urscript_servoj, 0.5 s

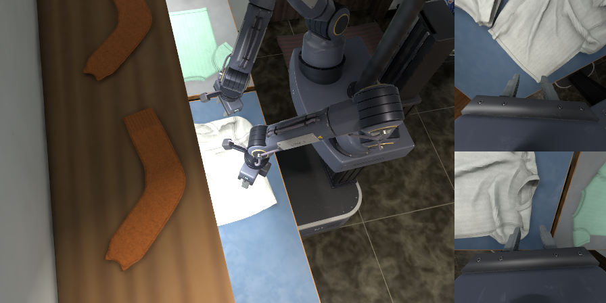R joints -24 47 2 105 -43 48 47, 430 -72 145, 5 -19 -98, 21 -96 20, 41. L joints -6 27 -3 112 -30 43 -18, 429 212 193, 4 2 -100, -67 -74 -4, 45. Torso joints 577. Base. Camera 715 683 1450, -17 -41 -90, -96 27 7
servoj([-0.4153, 0.8145, 0.0277, 1.8378, -0.7481, 0.8377, 0.8191]) # right
rq_move(161) # right
servoj([-0.0979, 0.4700, -0.0558, 1.9552, -0.5195, 0.7584, -0.3085]) # left
rq_move(151) # left
set_torso([0.577])
set_base([0.000, 0.000, 0.0000])

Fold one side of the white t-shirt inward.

servoj([-0.5113, 0.9401, -0.0302, 1.8085, -0.8149, 0.8303, 0.9302]) # right
servoj([-0.0026, 0.4066, -0.0328, 2.1097, -0.6203, 0.6393, -0.5777]) # left
